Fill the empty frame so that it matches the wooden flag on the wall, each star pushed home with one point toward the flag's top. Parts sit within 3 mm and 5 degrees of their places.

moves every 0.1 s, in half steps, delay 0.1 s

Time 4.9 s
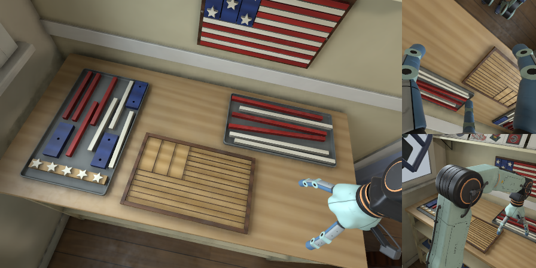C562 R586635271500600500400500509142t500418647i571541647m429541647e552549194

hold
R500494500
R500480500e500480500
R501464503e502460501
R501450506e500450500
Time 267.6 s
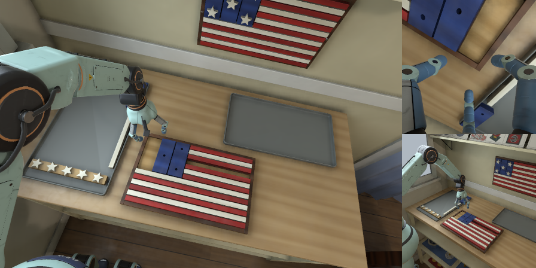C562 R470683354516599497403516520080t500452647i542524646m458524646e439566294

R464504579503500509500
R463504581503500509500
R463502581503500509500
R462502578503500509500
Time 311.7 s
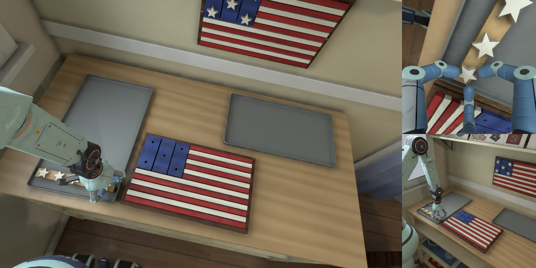C562 R440695301500600499520501598032t500476632i521512633m479512633e433548279

R501508498
hold
hold
R499502502
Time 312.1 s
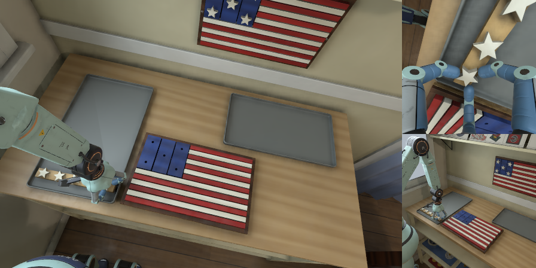C562 R440696301500600499520501598032t500476632i521512633m479512633e433549280

R498502503
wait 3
R502502501
hold
R500502500
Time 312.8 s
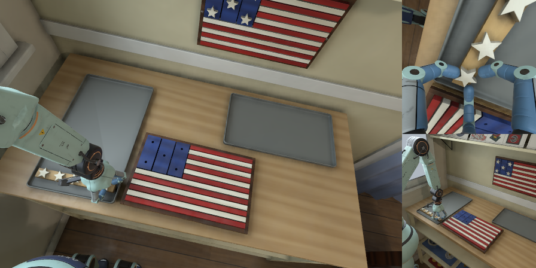C562 R440696301500600499520501598032t500476632i521512632m479512632e433549280

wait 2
Rt500505500i496498500m504498500
hold
Ri496498500m504498500
Rt500498500i496498500m504498500
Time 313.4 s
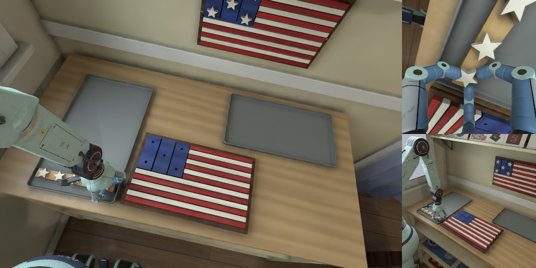C562 R440696301500600499520501598025t500480632i518510632m482510632e433550280

Ri496498500m504498500
Rm499500500
Ri496498500
Ri496498501
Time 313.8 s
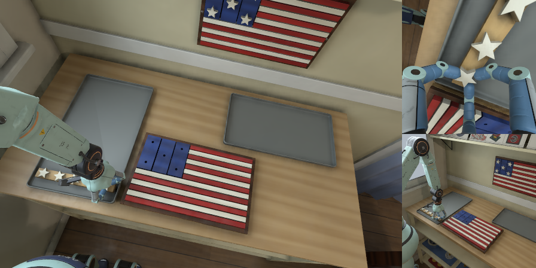C562 R440696301500600499520501598022t500477632i514508632m484509632e433550280

hold
Rt500502500i501500500m501500500
Rt500504499i499499498m504498499
R500500500t500505498i497498497m505497498
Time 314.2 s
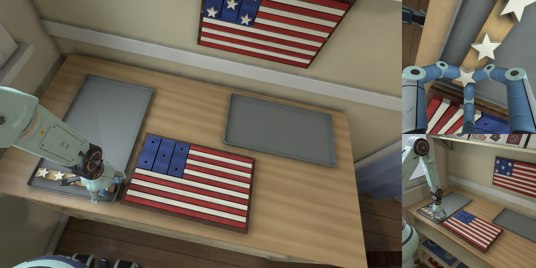C562 R440696301500600499520501598021t500478632i512508632m484509632e433550280

R500496500i496497498
R500494500i496496498
R500492500t500504498i497495498
R500492500i498495498
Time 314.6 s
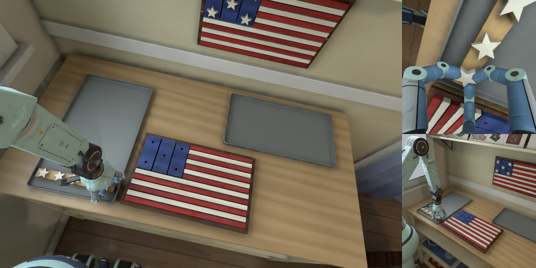C562 R440695301500600499520501598017t500479632i510508632m487508631e433549280

hold
hold
R500500500
hold
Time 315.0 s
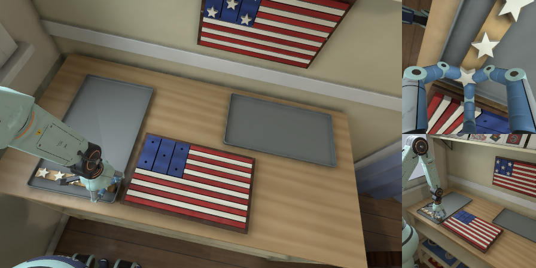C562 R440694301500600499520501598017t500479632i510508632m487508631e433548279

R500496500
R500490500i499495498m500499500
R500484500
R500482500
R500486500
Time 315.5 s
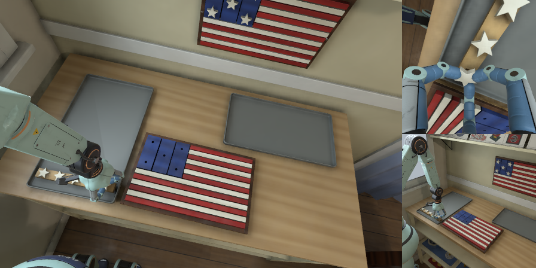C562 R440692301500600499520501598017t500479632i510508632m487508631e432546276

hold
R500498500
hold
hold
R503494502
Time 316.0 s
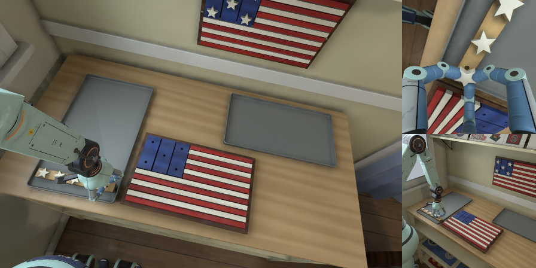C562 R440691301500600499520501598017t500479632i511508632m487508631e432545276

R508486506
R518482509
R528484516
R537488524
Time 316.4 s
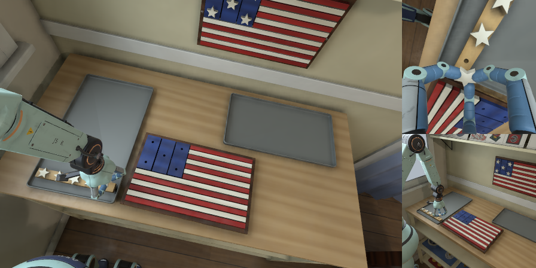C562 R444687304500600499520501598017t500479632i511507632m487508631e433544273

R545494530t500505498i499495498m499499501
R553498536500502500500
R559502537
R563502540500502500500
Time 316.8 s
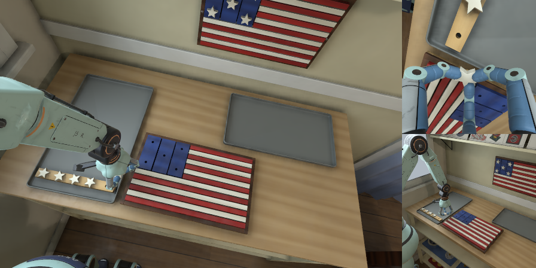C562 R455686311499600499521501598017t500479632i511508632m486508632e438547275

R563502540
R563502540503502499500
R561500538503502499500
R561498538500502500500
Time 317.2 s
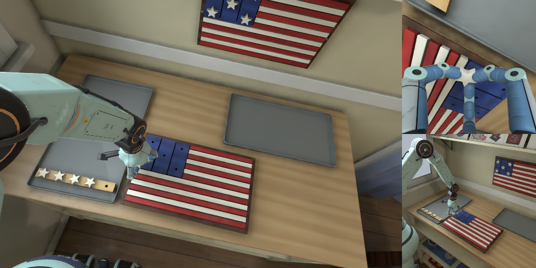C562 R469687320499600500523500597017t500479632i511508632m486509632e445552278

R563500540500502500500
R558504536
R551504532
R541506525
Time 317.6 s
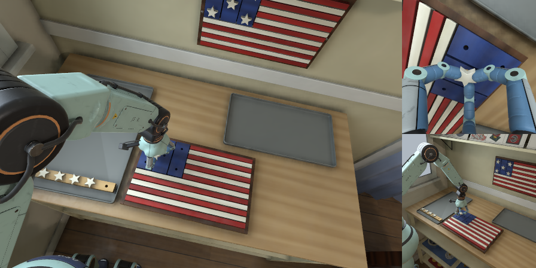C562 R481687328498600499523501597017t500479632i511508632m486509632e452558281

R531510518
R519514511
R508510506501502498500
R503506502
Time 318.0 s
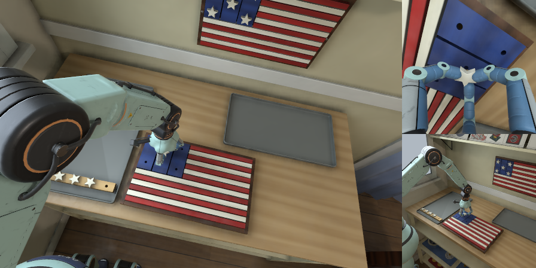C562 R486689330499600500524501597017t500479632i511508632m486509632e454561283

hold
hold
hold
R497504498502500501500
R496506495501500503500
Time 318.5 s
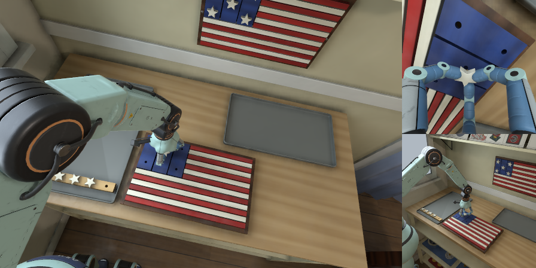C562 R486690330499600500524500597017t500479632i511508632m486509632e455562283

R498506496
R500504500
R500504500
hold
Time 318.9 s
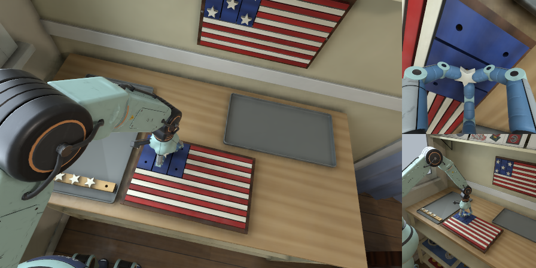C562 R486691330498600500524500597017t500479632i511508632m486509632e455562283

R500500500
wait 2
R500502500
R500504500
R500506500
